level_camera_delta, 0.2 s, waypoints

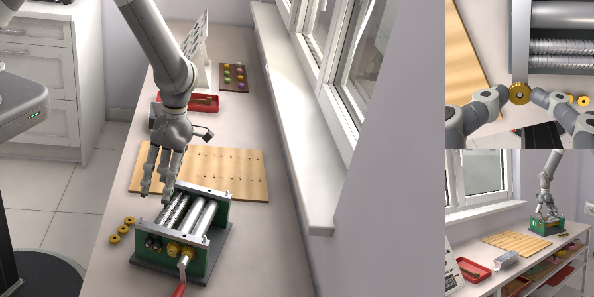R -62 709 961, 0 100 0, -32 0 -95, 22, tips 0 -24 176, 30 103 173, 0 22 178, -30 94 177. Base. Camera 858, 6 54 84, 99 -10 0

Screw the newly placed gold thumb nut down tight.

R500501500499548500485t500510496i500505496m500484495r500500500
